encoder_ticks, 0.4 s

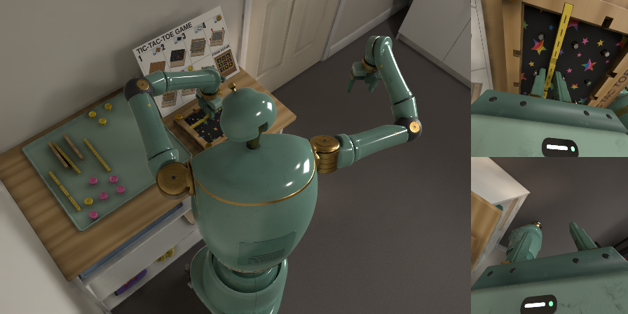R joints 83 88 -39 103 -155 161 -45, 405 -510 204, 0 0 -100, -17 -99 0, 75. L joints 124 16 -116 97 130 -82 37, 513 53 46, -1 1 -100, -87 -50 1, 17. Torso joints 190. Base. Camera -499 257 1386, 50 -17 -85, -23 -97 5
2989,3051,1604,3223,284,3875,1535,75,3458,2233,734,3152,3529,1116,2466,17,190,0,0,2048

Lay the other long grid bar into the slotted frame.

2989,3051,1604,3224,284,3875,1536,75,3497,2242,744,3162,3564,1094,2484,17,190,0,0,2048
